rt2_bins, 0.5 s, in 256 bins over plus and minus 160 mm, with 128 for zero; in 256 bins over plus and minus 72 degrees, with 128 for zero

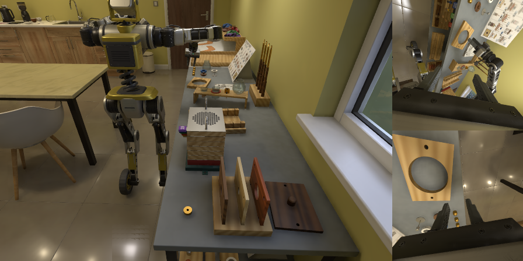R 478 -321 153, 24 14 -96, -11 99 12, 38. L 459 -28 357, -23 -69 -68, 13 -72 68, 75. Base. Camera -1238 -427 653, 84 3 -55, 4 -100 0

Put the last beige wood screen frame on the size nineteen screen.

0 110 123 72 116 149 106 166 128 128 128 128 128 128 81 128 128 128
